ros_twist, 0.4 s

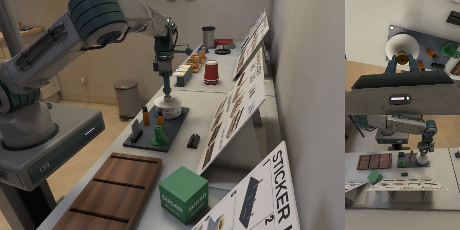R 375 372 879, -2 0 -100, 39 -92 -1, 31. Camera 745 -405 1235, -37 80 -48, 92 38 -6

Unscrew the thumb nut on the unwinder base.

twist: {linear: {x: -0.001, y: -0.002, z: -0.001}, angular: {x: 0.00, y: 0.01, z: 0.02}}
gripper: {position: 0.041}
